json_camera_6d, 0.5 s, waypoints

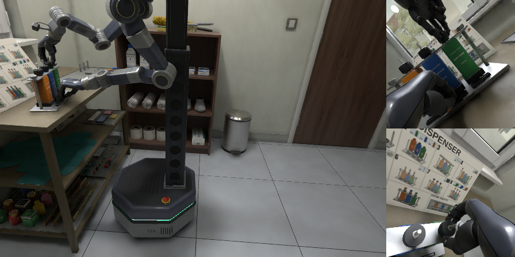R -704 -325 1155, -6 90 44, -90 -23 36, 28, tips 13 25 124, 24 69 125, 6 68 125, -10 42 56, -22 41 51. L -632 -157 1160, -62 70 35, 78 56 28, 0, tips 14 -48 122, 21 -55 126, 3 -52 126, -13 -47 122, -28 -49 109. Base. Camera 1199, 5 -89 -45
{"right": {"position": [-0.704, -0.325, 1.155], "rotation": [-0.427, 0.374, -0.823, -0.903, -0.235, 0.361], "gripper": 0.028, "thumb": [0.013, 0.025, 0.124], "index": [0.024, 0.069, 0.125], "middle": [0.006, 0.068, 0.125], "ring": [-0.010, 0.042, 0.056], "little": [-0.022, 0.041, 0.051]}, "left": {"position": [-0.632, -0.157, 1.160], "rotation": [0.000, -0.449, 0.894, 0.784, 0.555, 0.279], "gripper": 0.000, "thumb": [0.014, -0.048, 0.122], "index": [0.021, -0.055, 0.126], "middle": [0.003, -0.052, 0.126], "ring": [-0.013, -0.047, 0.122], "little": [-0.028, -0.049, 0.109]}, "base": [0.000, 0.000, 0.000]}

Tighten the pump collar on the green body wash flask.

{"right": {"position": [-0.707, -0.324, 1.155], "rotation": [-0.229, 0.424, -0.876, -0.972, -0.150, 0.181], "gripper": 0.032, "thumb": [0.014, 0.023, 0.124], "index": [0.024, 0.071, 0.125], "middle": [0.005, 0.071, 0.125], "ring": [-0.011, 0.042, 0.056], "little": [-0.021, 0.041, 0.051]}, "left": {"position": [-0.634, -0.152, 1.160], "rotation": [-0.004, -0.448, 0.894, 0.787, 0.550, 0.280], "gripper": 0.000, "thumb": [0.015, -0.049, 0.122], "index": [0.021, -0.050, 0.124], "middle": [0.004, -0.048, 0.124], "ring": [-0.013, -0.047, 0.122], "little": [-0.027, -0.049, 0.109]}, "base": [0.000, 0.000, 0.000]}
